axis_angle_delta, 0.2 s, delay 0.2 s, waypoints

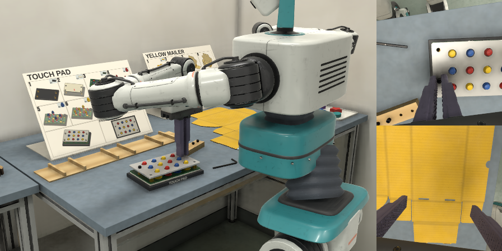R 331 -347 949, 0 0 -100, -97 23 0, 126. L 350 73 874, 0 0 -100, 12 99 0, 9. Base. Camera -446 1027 1354, 60 -74 -30, -78 -63 0

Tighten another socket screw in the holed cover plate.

right position: 0.0 0.0 0.0; rotation: 0.46 0.37 0.81 0.4
left position: 0.0 0.0 0.0; rotation: 0.00 0.00 -1.00 51.4; gripper: 0.6
base: 0.0 0.0 0.0
